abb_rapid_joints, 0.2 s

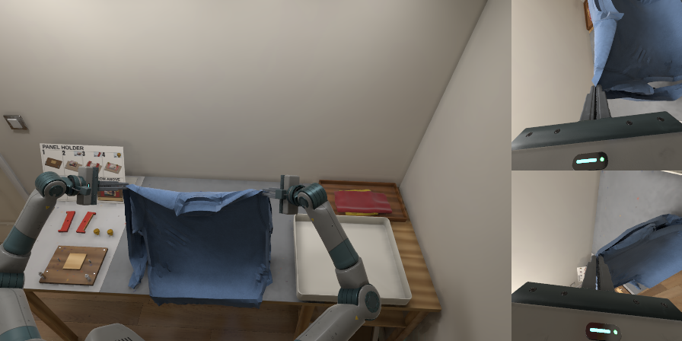R joints 71 49 -38 98 -98 75 -62, 744 -262 425, 59 53 -61, -72 0 -69, 4. L joints 68 48 -33 97 -99 78 -66, 745 274 422, 59 -54 -61, -72 0 -70, 2. Torso joints 743. Base. Camera -80 -245 1349, 71 2 -70, 5 -100 2
T_ROB_R: MoveAbsJ [70.6,48.7,-38.0,98.2,-98.4,75.3,-62.4], vmax, fine, tool0;
T_ROB_R: g_MoveTo 4.1;
T_ROB_L: MoveAbsJ [68.1,47.6,-33.5,97.0,-98.9,77.8,-65.5], vmax, fine, tool0;
T_ROB_L: g_MoveTo 2.0;
Set_torso [742.7];
Set_base [0.0,0.0,0.0];

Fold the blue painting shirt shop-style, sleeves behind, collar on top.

T_ROB_R: MoveAbsJ [69.8,47.1,-39.9,96.2,-102.7,73.7,-62.8], vmax, fine, tool0;
T_ROB_R: g_MoveTo 0.0;
T_ROB_L: MoveAbsJ [67.7,45.9,-35.6,94.7,-103.0,76.4,-66.0], vmax, fine, tool0;
T_ROB_L: g_MoveTo 1.0;
Set_base [0.1,0.0,0.0];
